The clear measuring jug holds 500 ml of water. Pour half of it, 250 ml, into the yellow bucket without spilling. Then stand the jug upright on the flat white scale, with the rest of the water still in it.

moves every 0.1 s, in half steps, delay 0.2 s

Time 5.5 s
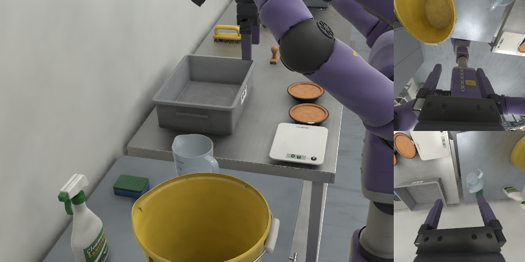C533 R531616555500600500471500404068e582593556 L522598474500600500529500596068e541577427

R503498495 L503500495
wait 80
R503500495
R496504493499500502500
R485508485498500507500
R472514477495500512500
R460520470492500517500
R449524461488500522500
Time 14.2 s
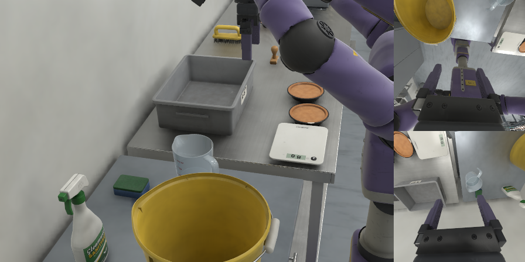C533 R528617553497600498471497404068e581594556 L522598474500600500529500596068e541577427

R442526450484500525500e481514493
R435528440481500528500e479514492
R427528427474502532500e474522491
R424528418468504534500e474528491
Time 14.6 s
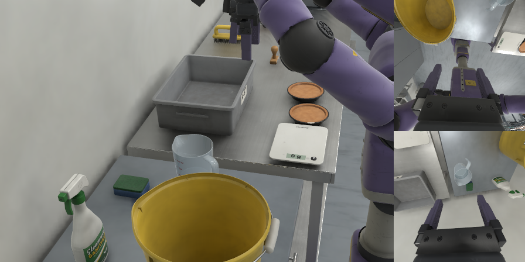C533 R516623544481597488472483405068e577597555 L522598474500600500529500596068e541577427

R424524410462506536500e474532491
R426516403454508536500e476534490
R433510397448510536500e474538489
R438502395441512534500e473546487
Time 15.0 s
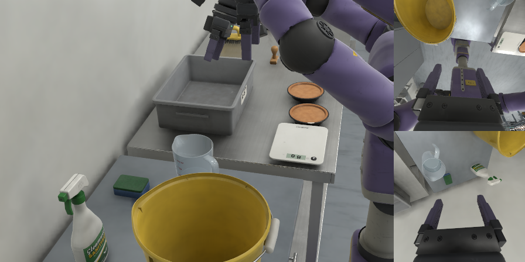C533 R501629529460586470476458412068e574602554 L522598474500600500529500596068e541577427

R443492398435514533500e477548486
R452484406430520531500e477552486
R462478419424522526500e480556483
R471472436419524523500e482558480
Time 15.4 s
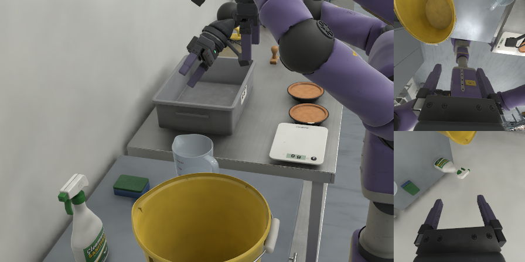C533 R484629504436549441485417447068e568613551 L522598474500600500529500596068e541577427

R478472454418528519500
R486476475415530516500
R494482493414534512500
R504492513415536510500e495560476
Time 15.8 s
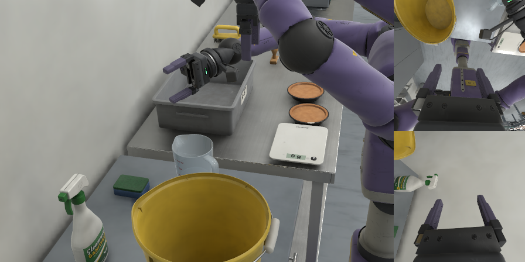C533 R477624492420501441495400506068e565624547 L522598474500600500529500596068e541577427

R511502530419538507500e497560474
R519516543421540506500e500558471
R525530551424542503500e502552470
R535542555428544502500e504548472
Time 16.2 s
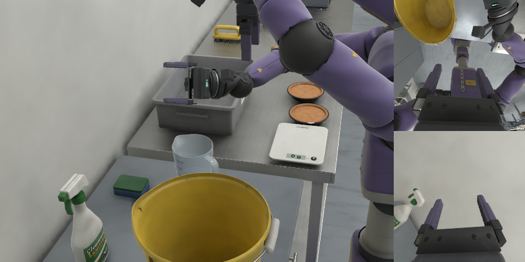C533 R477624497408468476510423563068e565636543 L522598474500600500529500596068e541577427

R541552557434544500500e504544472
R549558555442544500500e507540473
R554560549448544499500e507536473
R558562542453542497500e507532475
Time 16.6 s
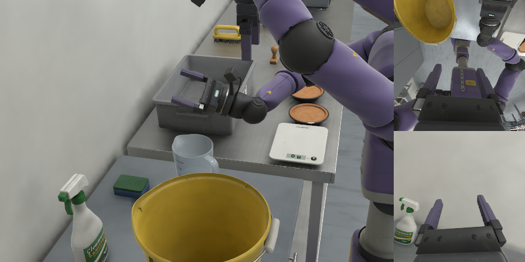C533 R484634509408467523535463586068e567646538 L522598473500600500529500596068e541577427

R558558535462540497500e508528477
R558552529468536497500e507524479
R554546522472532496500e507520481
R547538518478526496500e506518484
